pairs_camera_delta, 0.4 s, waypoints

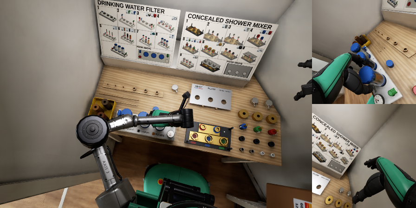R 489 -78 608, 7 12 99, 25 -96 10, 96, tips 15 -12 123, 21 106 124, 4 106 125, -13 107 122, -28 104 102. L 20 74 867, 2 31 95, 96 25 -10, 67, tips 15 -6 124, 24 -88 126, 6 -88 126, -10 -41 66, -21 -39 60. Base. Camera 1023, -1 -32 -95

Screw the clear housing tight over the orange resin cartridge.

R: position x=-1 y=+0 z=+0 rotation rx=-0.1 ry=+0.0 rz=+0.0 | L: position x=+0 y=+1 z=-1 rotation rx=-0.5 ry=-1.1 rz=-2.2 grip=-1 thumb thumb_x=+0 thumb_y=+0 thumb_z=+0 index index_x=+0 index_y=+0 index_z=+0 ring ring_x=+0 ring_y=+0 ring_z=+0 little little_x=+0 little_y=+0 little_z=+0 | base forward=+0 left=+0 turn_left=+0.0
